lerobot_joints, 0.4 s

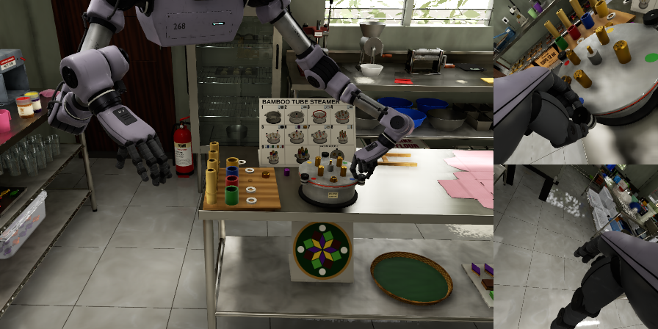R joints 11 30 122 48 -92 -12, 482 -311 414, 0 0 -100, 82 57 0, 96, tips 15 -12 123, 26 105 124, 5 106 125, -16 106 122, -40 102 103. L joints 10 37 53 63 -99 -141, 287 513 117, 0 0 -100, 44 90 0, 20, tips 16 -29 124, 22 -67 125, 5 -61 124, -12 -43 56, -28 -40 51. Torso joints 706. Base. Camera 1295 -505 806, -79 43 -43, 48 88 0
{"right_j1.pos": 11.5, "right_j2.pos": 30.3, "right_j3.pos": 122.2, "right_j4.pos": 47.9, "right_j5.pos": -92.1, "right_j6.pos": -11.6, "right_grip.pos": 100, "right_thumb_x.pos": 15.0, "right_thumb_y.pos": -12.0, "right_thumb_z.pos": 123.1, "right_index_x.pos": 25.9, "right_index_y.pos": 105.5, "right_index_z.pos": 124.4, "right_middle_x.pos": 5.0, "right_middle_y.pos": 106.2, "right_middle_z.pos": 125.3, "right_ring_x.pos": -16.1, "right_ring_y.pos": 106.2, "right_ring_z.pos": 121.7, "right_little_x.pos": -39.7, "right_little_y.pos": 102.0, "right_little_z.pos": 103.2, "left_j1.pos": 10.2, "left_j2.pos": 36.6, "left_j3.pos": 53.0, "left_j4.pos": 62.7, "left_j5.pos": -99.0, "left_j6.pos": -140.6, "left_grip.pos": 20, "left_thumb_x.pos": 15.8, "left_thumb_y.pos": -29.1, "left_thumb_z.pos": 124.0, "left_index_x.pos": 22.2, "left_index_y.pos": -66.7, "left_index_z.pos": 125.4, "left_middle_x.pos": 5.0, "left_middle_y.pos": -60.8, "left_middle_z.pos": 124.1, "left_ring_x.pos": -11.8, "left_ring_y.pos": -43.3, "left_ring_z.pos": 55.8, "left_little_x.pos": -27.8, "left_little_y.pos": -40.3, "left_little_z.pos": 50.8, "t1.pos": 706.3, "forward.pos": 0.0, "left.pos": 0.0, "turn_left.pos": 0.0}

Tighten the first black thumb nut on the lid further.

{"right_j1.pos": 11.3, "right_j2.pos": 30.3, "right_j3.pos": 122.3, "right_j4.pos": 47.9, "right_j5.pos": -92.1, "right_j6.pos": -11.5, "right_grip.pos": 100, "right_thumb_x.pos": 15.0, "right_thumb_y.pos": -11.9, "right_thumb_z.pos": 123.1, "right_index_x.pos": 25.9, "right_index_y.pos": 105.4, "right_index_z.pos": 124.4, "right_middle_x.pos": 5.0, "right_middle_y.pos": 106.2, "right_middle_z.pos": 125.3, "right_ring_x.pos": -16.1, "right_ring_y.pos": 106.2, "right_ring_z.pos": 121.8, "right_little_x.pos": -39.7, "right_little_y.pos": 102.0, "right_little_z.pos": 103.2, "left_j1.pos": 9.7, "left_j2.pos": 37.0, "left_j3.pos": 53.1, "left_j4.pos": 64.0, "left_j5.pos": -98.5, "left_j6.pos": -139.7, "left_grip.pos": 5, "left_thumb_x.pos": 17.6, "left_thumb_y.pos": -56.6, "left_thumb_z.pos": 113.7, "left_index_x.pos": 21.2, "left_index_y.pos": -48.3, "left_index_z.pos": 119.2, "left_middle_x.pos": 5.0, "left_middle_y.pos": -52.0, "left_middle_z.pos": 119.2, "left_ring_x.pos": -11.7, "left_ring_y.pos": -42.9, "left_ring_z.pos": 55.8, "left_little_x.pos": -27.6, "left_little_y.pos": -40.4, "left_little_z.pos": 50.8, "t1.pos": 706.3, "forward.pos": -0.2, "left.pos": 0.1, "turn_left.pos": 0.0}
